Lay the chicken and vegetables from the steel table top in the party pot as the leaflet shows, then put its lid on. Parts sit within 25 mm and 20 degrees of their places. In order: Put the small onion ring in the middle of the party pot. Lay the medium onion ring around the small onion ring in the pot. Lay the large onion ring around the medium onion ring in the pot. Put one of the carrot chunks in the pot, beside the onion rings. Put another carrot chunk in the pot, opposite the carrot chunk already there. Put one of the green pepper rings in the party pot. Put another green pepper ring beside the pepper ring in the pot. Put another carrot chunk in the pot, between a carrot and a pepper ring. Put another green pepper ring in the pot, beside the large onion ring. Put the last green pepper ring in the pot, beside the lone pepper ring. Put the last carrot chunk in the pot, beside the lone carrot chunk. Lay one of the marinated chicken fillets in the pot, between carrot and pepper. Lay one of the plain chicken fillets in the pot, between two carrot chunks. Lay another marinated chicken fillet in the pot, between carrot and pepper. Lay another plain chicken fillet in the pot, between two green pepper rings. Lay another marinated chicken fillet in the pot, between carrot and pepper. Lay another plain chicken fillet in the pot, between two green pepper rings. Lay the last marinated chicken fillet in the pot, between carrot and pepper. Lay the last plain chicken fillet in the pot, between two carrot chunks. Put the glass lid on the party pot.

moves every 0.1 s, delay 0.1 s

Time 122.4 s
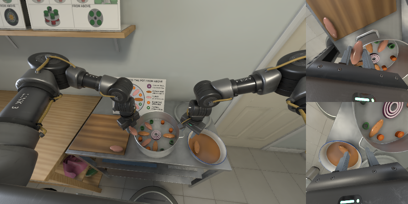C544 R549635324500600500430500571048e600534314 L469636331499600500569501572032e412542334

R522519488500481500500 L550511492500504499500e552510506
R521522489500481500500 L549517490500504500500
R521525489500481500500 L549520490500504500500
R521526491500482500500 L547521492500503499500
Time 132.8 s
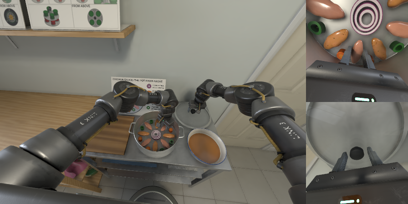C544 R580659387502598520400500509060e590562318 L520664351501600499436501577038e470568329

R500501500500500500460
R500500500500500501460 L499498501
L495490499
L488481498
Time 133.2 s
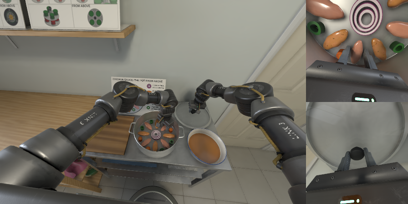C544 R580660386502598520400501509040e590562318 L519664351501600499436501577040e469568329

L475474495e468478514
R499499500 L462471493e456474516
R499493500 L454470491
R499484499 L451470490e446472510
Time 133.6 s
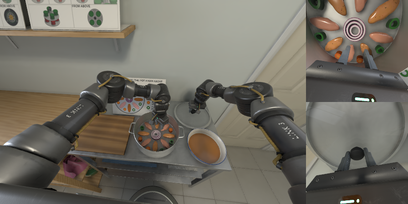C544 R580660386502598520400500509040e590563318 L507653349501600500436501577040e456560334

R498470498 L448470489e449467505
R495460495 L447470487500500501540e448469501
R489451488 L447471487500500501540e449474497
R482453480 L448476487499500501540
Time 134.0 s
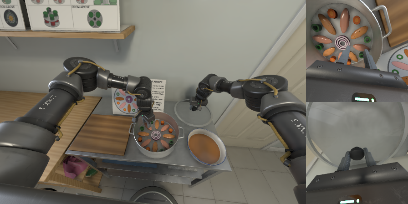C544 R579648385502598520400500509040e593554317 L485640344501600501436500577044e433546336

R474454477 L449475490499500500540
R467463472e505469495 L448478490499500500540e451477487
R461469470e498474497 L447482490499500500530e453475484
R458474469e493480500 L445485490e452481480
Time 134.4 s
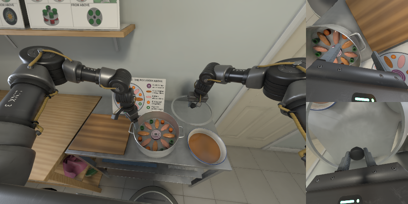C544 R567631374502598520400500510040e599541314 L464630340501600500436500577102e411538332

R456483469e488487502 L443491491e449490477
R455488471e484491504 L444494493
R454493472e478494506 L451498493
R454495474e474495507 L462501493
